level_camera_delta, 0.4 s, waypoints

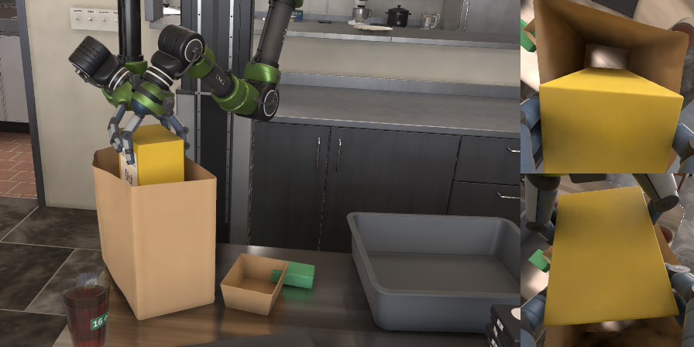R -242 387 1171, 34 73 -59, -87 0 -50, 93, tips 0 -54 145, 12 56 146, -12 56 147. L -203 393 1104, 7 99 -11, -87 0 -50, 94, tips 0 56 145, 12 -54 147, -12 -54 147. Camera 722, 2 36 93, 100 -5 0

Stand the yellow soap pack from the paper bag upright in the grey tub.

R511348488494507496485t500536496i500470499m500470499 L508345485494508497486t500466497i500528498m500530498
